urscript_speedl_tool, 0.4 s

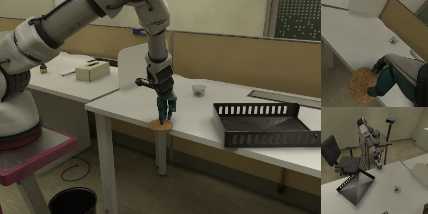R 12 476 1051, -3 99 -10, 32 10 94, 49, tips 15 14 124, 23 77 125, 6 79 125, -10 40 66. Camera 504, 0 38 93, 100 1 0

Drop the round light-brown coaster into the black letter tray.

speedl(in_tool([0.004, -0.120, 0.031, -0.59, -0.01, -0.01]), a=5)
rq_move(122)
set_thumb([0.000, 0.000, 0.000])
set_index([0.000, 0.000, 0.000])
set_middle([0.000, 0.000, 0.000])
set_ring([0.000, 0.000, 0.000])
